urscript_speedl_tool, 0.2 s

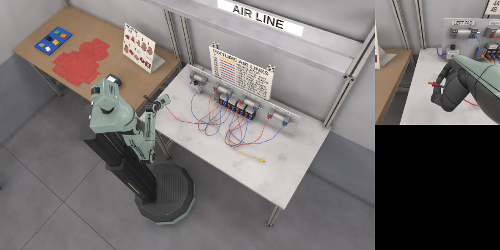R -479 1807 1295, -29 83 47, 85 0 52, 1, tips 23 41 128, 25 67 130, 8 54 76, -13 52 67. Base. Camera 1925, -13 86 50, 99 15 0

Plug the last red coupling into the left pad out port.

speedl(in_tool([0.018, 0.102, -0.096, -0.39, 0.05, 0.57]), a=5)
rq_move(255)
set_thumb([0.005, 0.016, -0.005])
set_index([0.004, -0.011, -0.006])
set_middle([0.000, 0.000, 0.000])
set_ring([0.000, 0.000, 0.000])
set_base([0.000, 0.000, 0.00])
